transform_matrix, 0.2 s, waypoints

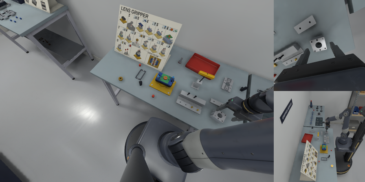R 340 -163 74, 0 0 -100, -20 -98 0, 72. Base. Head 30 64. Camera -6 184 611, 38 22 -90, 50 -87 0
matrix: 0.980 -0.198 -0.004 0.340 -0.198 -0.980 -0.002 -0.163 -0.003 0.003 -1.000 0.074; gripper: 0.072
base: 0.000 0.000 0.000
head: 0.525 1.118

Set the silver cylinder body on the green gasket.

matrix: 0.979 -0.206 -0.004 0.339 -0.206 -0.979 -0.002 -0.161 -0.003 0.003 -1.000 0.066
head: 0.523 1.117
